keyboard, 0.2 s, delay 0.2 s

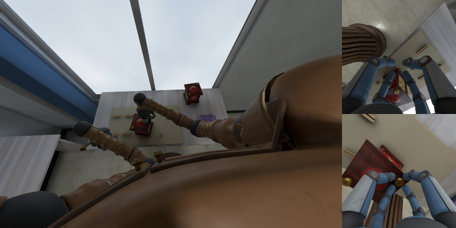R -200 906 411, 0 100 0, 99 0 -16, 36, tips 0 -27 179, 28 1 179, 0 28 179, -28 0 179. L -457 852 190, 0 100 0, -100 0 -6, 36, tips 0 27 178, 28 0 179, 0 -28 179, -27 0 179. Camera 1849, 0 90 44, 100 0 0

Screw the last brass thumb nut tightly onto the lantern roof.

R> r1 q14 L> x1
